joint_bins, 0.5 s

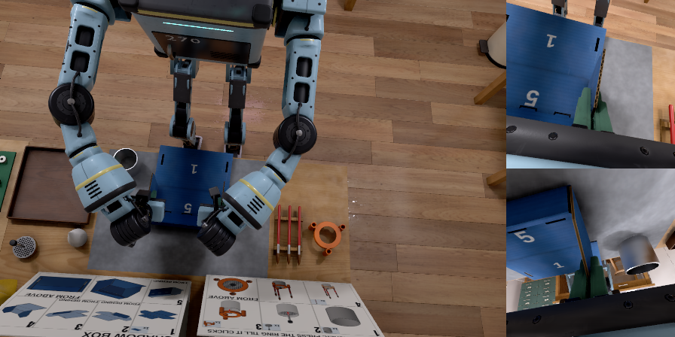R joints 104 7 -107 47 -59 102 -141, 496 -102 76, -62 1 -78, -1 -100 0, 2. L joints 96 7 -87 45 -77 110 -140, 496 99 74, -63 0 -78, 1 100 -1, 2. Torso joints 449. Base. Camera 811 122 1212, -35 5 -94, -8 99 8

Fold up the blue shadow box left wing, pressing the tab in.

151 167 125 229 98 70 181 1 141 171 117 232 114 80 182 0 128 128 128 128
